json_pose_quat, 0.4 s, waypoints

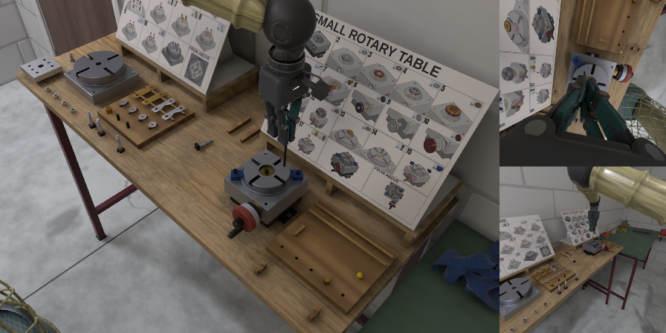R 734 -554 1062, 0 0 -100, -99 15 0, 4. Base. Camera 181 -946 1650, 53 45 -71, 65 -76 0
{"arm": {"position": [0.734, -0.554, 1.062], "rotation": [0.001, -0.650, 0.760, 0.001], "gripper": 0.004}, "base": [0.000, 0.000, 0.000]}

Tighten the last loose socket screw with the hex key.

{"arm": {"position": [0.716, -0.540, 1.064], "rotation": [0.001, -0.826, 0.564, 0.001], "gripper": 0.000}}
